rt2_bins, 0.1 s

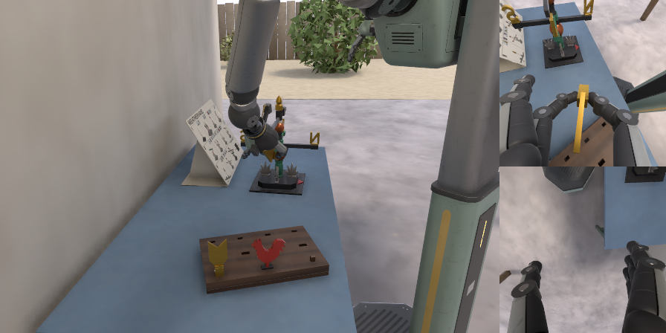R 459 -371 453, 0 0 -100, 76 65 0, 126, tips 0 -75 145, 23 74 147, 0 74 147, -23 74 147. L 303 329 244, 27 -68 -68, -93 -35 -2, 9, tips 0 15 145, 23 -78 145, 0 -12 146, -23 -89 140. Base. Camera -438 1051 609, 71 -60 -36, -65 -76 -2

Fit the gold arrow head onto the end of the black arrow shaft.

0 128 128 128 128 128 128 0 128 128 128 128 128 128 128 128 128 128 128 128 134 124 131 122 125 134 255 128 128 128 128 128 128 128 128 128 128 128 128 128 128 128
